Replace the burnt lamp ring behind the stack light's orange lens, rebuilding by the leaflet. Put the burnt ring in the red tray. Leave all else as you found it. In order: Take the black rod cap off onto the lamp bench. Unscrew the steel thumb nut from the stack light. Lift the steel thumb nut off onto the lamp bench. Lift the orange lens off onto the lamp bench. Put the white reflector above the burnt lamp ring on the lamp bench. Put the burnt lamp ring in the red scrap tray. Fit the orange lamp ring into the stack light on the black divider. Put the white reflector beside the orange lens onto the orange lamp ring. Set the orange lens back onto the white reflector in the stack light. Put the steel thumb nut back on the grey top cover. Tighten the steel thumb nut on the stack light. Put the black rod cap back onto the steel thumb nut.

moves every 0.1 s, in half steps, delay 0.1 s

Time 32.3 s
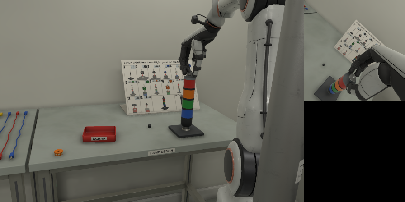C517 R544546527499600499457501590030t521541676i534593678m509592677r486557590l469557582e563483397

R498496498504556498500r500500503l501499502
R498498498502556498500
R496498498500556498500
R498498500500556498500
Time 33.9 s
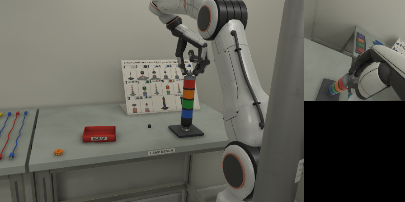C517 R543545527500600501600500505023t522546676i534589677m509591677r486557592l470556583e546494422

Ri500502501
hold
Rt500505500i500495500m500496500
Rt500507500i500494500m500495500
Ri500494500m500494500
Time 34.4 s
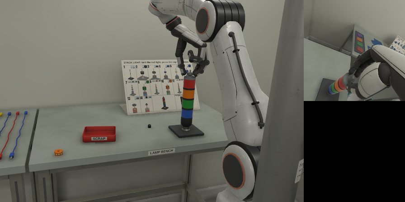C517 R543546527500600500600500504025t521543677i534590678m509590678r486557594l469556585e545496424

Rt500502499i500498499m500499499
R502498496500486500500t501506497i499496498m500498498r500500498l501500498
R502498496500458500500t501511497i499495498m500497498r500500496l501501496
R502496496500438500500t501512496i499494498m500496498r500500496
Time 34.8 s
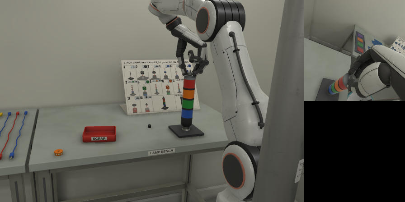C517 R543546527500600499600500508019t522546677i534586678m509587677r486557593l470556584e546495423

R502496496502430500500t500513496r500500496l501501496
R502496496502422500500r500500496l501501497
R502494496504416500500i499494498r500500496l501501497
R504496496504416502500r500501496l500501497
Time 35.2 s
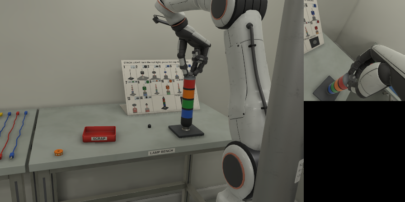C517 R543546527501600498586500551017t522548676i534586678m509586677r486557588l470557580e552486407

R504494496504420502500
R504494496504426502500r499501496l500501497
R502496496504430502500
R502496496504438502500i498493498m499495499r499501497l500501497
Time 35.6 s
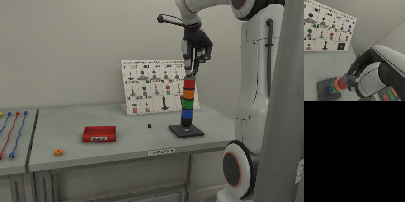C517 R543546527501600498534502594017t522548676i534586678m509587677r486558583l470558576e559482394

R502496498504444502500
R504496498502444502500m500495498r500502498
R504496498502444502500
R502496498502444502500
